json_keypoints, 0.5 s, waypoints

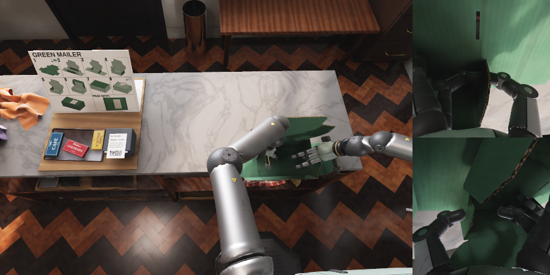R 560 -136 902, 23 44 -87, -48 83 29, 50, tips 0 -34 131, 23 103 129, 0 33 132, -23 103 129. L 573 81 867, 6 7 -100, 3 100 8, 0, tips 0 12 128, 23 -90 138, 0 -4 130, -23 -86 142. Base. Camera 200 338 1940, 40 -2 -92, -4 -100 1
{"right": {"points": [533.1, -188.3, 1006.2, 577.2, -164.5, 891.7, 543.5, -107.1, 911.8], "thumb": [0.0, -34.3, 130.7], "index": [23.0, 103.1, 128.6], "middle": [0.0, 32.9, 132.2], "ring": [-23.0, 102.6, 128.9]}, "left": {"points": [565.6, 72.2, 986.6, 573.5, 91.0, 867.9, 572.8, 71.1, 866.4], "thumb": [0.0, 12.0, 128.3], "index": [23.0, -90.2, 138.3], "middle": [0.0, -4.3, 129.7], "ring": [-23.0, -86.4, 141.6]}, "base": [0.0, 0.0, 0.000]}

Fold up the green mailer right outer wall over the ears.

{"right": {"points": [541.0, -152.1, 998.6, 590.8, -116.2, 889.7, 566.2, -58.3, 919.8], "thumb": [0.0, -34.4, 130.5], "index": [23.0, 103.5, 129.0], "middle": [0.0, 33.3, 131.4], "ring": [-23.0, 102.0, 129.6]}, "left": {"points": [565.3, 71.0, 975.3, 572.3, 95.6, 857.6, 571.7, 75.7, 855.1], "thumb": [0.0, -3.6, 117.8], "index": [23.0, -84.1, 141.9], "middle": [0.0, 21.0, 109.7], "ring": [-23.0, -88.3, 139.7]}}
